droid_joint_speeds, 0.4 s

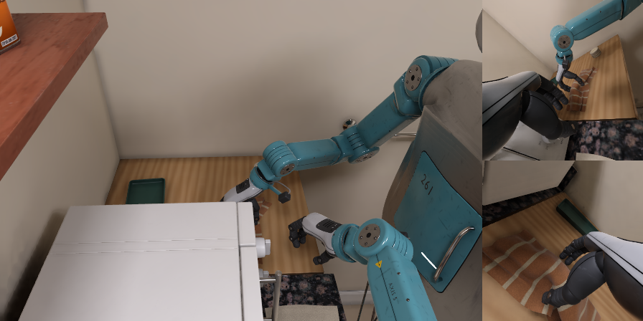R joints 11 30 -19 111 14 -75 31, 454 -261 942, -1 0 -100, 100 -6 -1, 67, tips 15 5 124, 21 88 125, 4 86 126. L joints 73 31 -96 130 26 -52 55, 333 -43 1069, 13 -22 -97, -49 84 -26, 35, tips 15 -21 124, 21 -72 125, 4 -71 125. Torso joints 442. Base. Camera 542 472 1704, -10 -79 -60, -99 13 0

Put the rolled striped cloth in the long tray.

[0.01, 0.01, 0.04, 0.08, -0.02, -0.11, 0.05, 0.27, 0.000, 0.000, 0.000, 0.000, 0.000, 0.000, 0.000, 0.000, 0.000, 0.00, 0.00, 0.00, 0.00, 0.00, 0.00, 0.00, 0.63, 0.000, 0.000, 0.000, 0.000, 0.000, 0.000, 0.000, 0.000, 0.000, 0.000, 0.000, 0.000, 0.000]
